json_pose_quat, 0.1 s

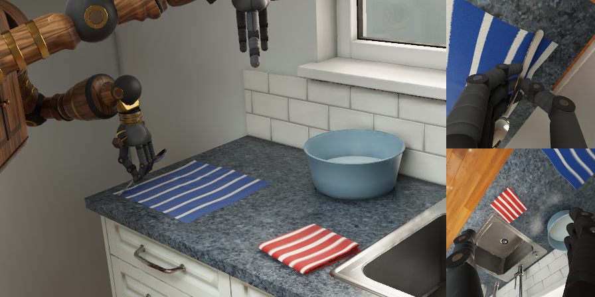R 686 31 423, 0 0 -100, 0 100 0, 126, tips 0 -75 145, 23 74 147, 0 74 147, -23 74 147. L 354 353 46, 0 -1 -100, -92 40 -1, 0, tips 0 8 144, 23 -7 146, 0 -6 146, -23 -3 145. Camera 682 -1374 718, -5 94 -34, 100 3 -8
{"right": {"position": [0.686, 0.031, 0.423], "rotation": [0.000, 0.000, -1.000, 0.000], "gripper": 0.126, "thumb": [0.000, -0.075, 0.145], "index": [0.023, 0.074, 0.147], "middle": [0.000, 0.074, 0.147], "ring": [-0.023, 0.074, 0.147]}, "left": {"position": [0.354, 0.353, 0.046], "rotation": [0.000, 0.549, -0.836, 0.003], "gripper": 0.000, "thumb": [0.000, 0.008, 0.144], "index": [0.023, -0.007, 0.146], "middle": [0.000, -0.006, 0.146], "ring": [-0.023, -0.003, 0.145]}}

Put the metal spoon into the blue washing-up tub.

{"left": {"position": [0.356, 0.352, 0.049], "thumb": [0.000, 0.002, 0.141], "index": [0.023, -0.002, 0.144], "middle": [0.000, -0.002, 0.145], "ring": [-0.023, -0.002, 0.145]}}
